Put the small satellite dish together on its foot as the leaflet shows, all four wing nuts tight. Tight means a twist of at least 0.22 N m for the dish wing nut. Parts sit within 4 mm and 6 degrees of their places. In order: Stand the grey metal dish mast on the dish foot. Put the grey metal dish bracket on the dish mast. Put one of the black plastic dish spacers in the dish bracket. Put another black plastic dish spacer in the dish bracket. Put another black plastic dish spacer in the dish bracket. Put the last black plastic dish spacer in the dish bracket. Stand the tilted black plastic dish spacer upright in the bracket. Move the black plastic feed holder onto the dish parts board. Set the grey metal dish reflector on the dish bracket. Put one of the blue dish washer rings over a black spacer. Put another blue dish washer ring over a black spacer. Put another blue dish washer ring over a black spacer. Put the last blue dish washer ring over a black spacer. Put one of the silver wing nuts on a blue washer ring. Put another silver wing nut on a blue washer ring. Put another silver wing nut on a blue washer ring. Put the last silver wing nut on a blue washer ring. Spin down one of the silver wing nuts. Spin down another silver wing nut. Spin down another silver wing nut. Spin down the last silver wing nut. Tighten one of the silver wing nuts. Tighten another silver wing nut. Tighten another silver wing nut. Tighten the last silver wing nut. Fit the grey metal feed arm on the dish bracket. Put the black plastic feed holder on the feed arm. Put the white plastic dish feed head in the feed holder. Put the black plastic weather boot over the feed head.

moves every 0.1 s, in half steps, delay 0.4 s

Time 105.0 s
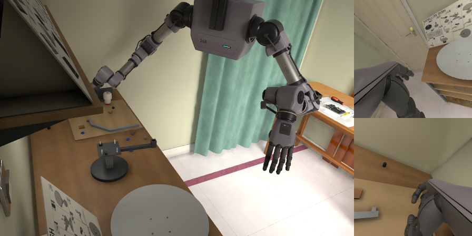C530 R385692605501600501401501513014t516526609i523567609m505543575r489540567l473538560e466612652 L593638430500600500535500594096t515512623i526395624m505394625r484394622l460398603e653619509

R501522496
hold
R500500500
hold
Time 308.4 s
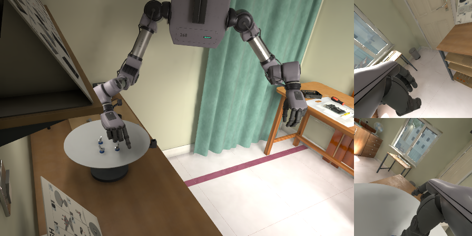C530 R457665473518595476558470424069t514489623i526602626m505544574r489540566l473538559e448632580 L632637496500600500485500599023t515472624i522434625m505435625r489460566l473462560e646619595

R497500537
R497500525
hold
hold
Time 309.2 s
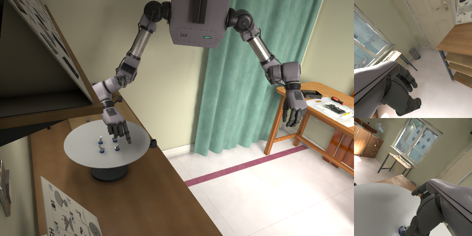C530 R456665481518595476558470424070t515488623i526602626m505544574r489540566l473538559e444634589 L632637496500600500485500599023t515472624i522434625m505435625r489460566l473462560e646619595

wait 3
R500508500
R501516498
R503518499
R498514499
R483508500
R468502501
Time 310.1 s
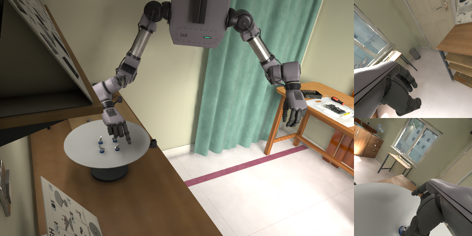C530 R456666481518595476558470424070t515488623i526602626m505544574r489540566l473538559e445634589 L632637496500600500485500599023t515472624i522434625m505435625r489460566l473462560e646619595

R464500516
R470500534
R489502547t498495498
R511500545t499493498
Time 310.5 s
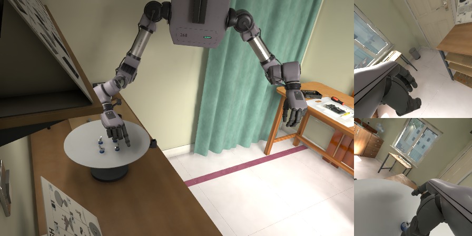C530 R453669481518595476558470424068t516490624i526602626m505544574r489540566l473538559e443633588 L632637496500600500485500599023t515472624i522434625m505435625r489460566l473462560e646619595

R535502526
R545502504t502496499
R543500478
R530498460t501502501
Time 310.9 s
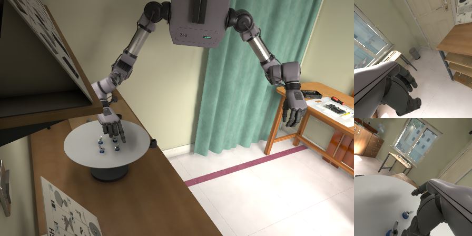C530 R450669488518595476558470424067t514491624i526602626m505544574r489540566l473538559e438632595 L632637496500600500485500599023t515472624i522434625m505435625r489460566l473462560e646619595

R509498454t500503501
R489500460
R471500476
R457500495
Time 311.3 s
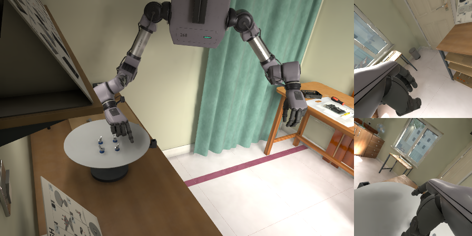C530 R458669487518595476558470424073t515485622i526602626m505544574r489540566l473538559e444635596 L633637496500600500485500599023t515472624i522434625m505435625r489460566l473462560e646619595

R455500517
R461502537
R482502547t497496498
R505502549t498494498
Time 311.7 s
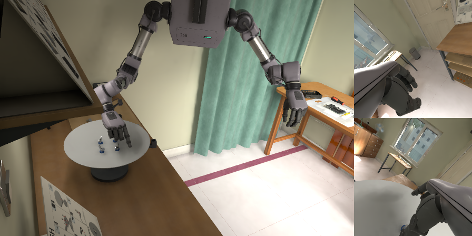C530 R455669480519595476558470424069t517489623i526602626m505544574r489540566l473538559e446634587 L633637496500600500485500599023t515472624i522434625m505435625r489460566l473462560e646619595

R528500534t500493498
R540502513
R544500486t502499500
R538498467t501501500
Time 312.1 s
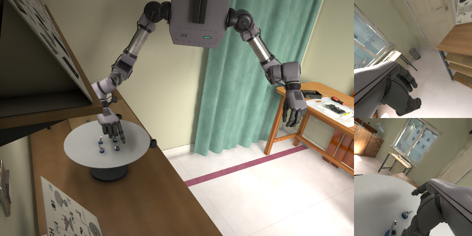C530 R450669488518595476558470424068t512490623i526602626m505544574r489540566l473538559e437632597 L632637496500600500485500599023t515472624i522434625m505435625r489460566l473462560e646619595

R517500455t501502501
R496500454
R472498466t501502501
R459498485
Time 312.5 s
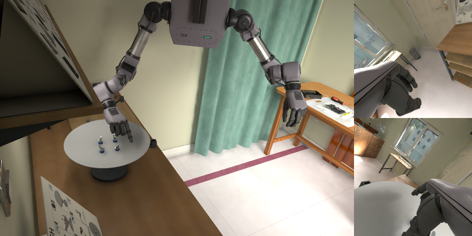C530 R457669488518595476558470424073t514485622i526602626m505544574r489540566l473538559e443634597 L632637496500600500485500599023t515472624i522434625m505435625r489460566l473462560e646619595

R454500508t497501500
R461502530
R478504547t497497499
R498502551t497494498
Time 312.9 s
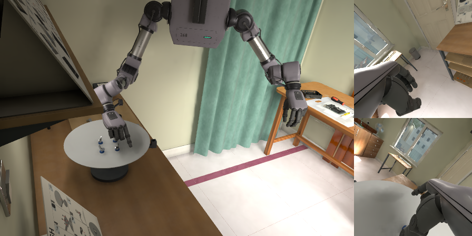C530 R455669480519595477558470424070t518488623i526602625m505544574r489540566l473538559e446634588 L633637496500600500485500599023t515472624i522434625m505435625r489460566l473462560e646619595

R523502536t499494498
R538502519t501495498
R545502493t503498499
R543500471t503501501
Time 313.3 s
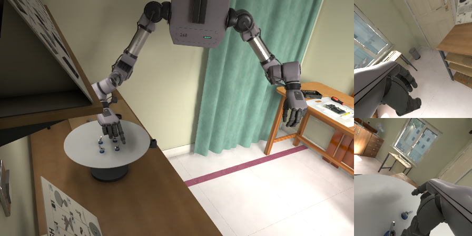C530 R449669486518595476558470424067t513491624i526602625m505544574r489540566l473538559e438632593 L632637496500600500485500599023t515472624i522434625m505435625r489460566l473462560e646619595

R524500458t502502501
R502500454
R480500463
R465498480
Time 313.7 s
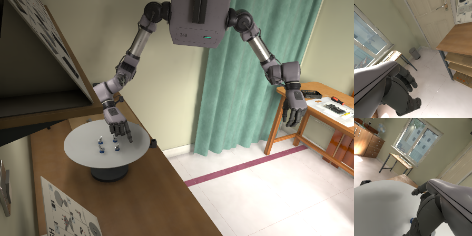C530 R457669488518595476558470424073t514486622i526603625m505544574r489540566l473538559e442634597 L632637496500600500485500599023t515472624i522434625m505435625r489460566l473462560e646619595

R454500504t497501500
R455500524t496500500
R472502541
R490500550t497495498
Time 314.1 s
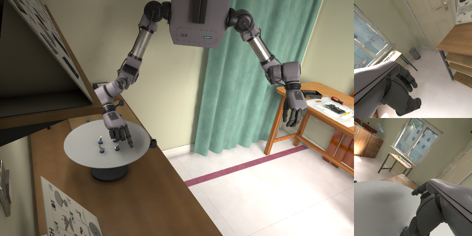C530 R455670480519595477558470424070t518488623i526603625m505544574r489540566l473538559e446634587 L633637496500600500485500599023t515472624i522434625m505435625r489460566l473462560e646619595

R514500542
R533502527t501494498
R544502502
R544502480t503498499
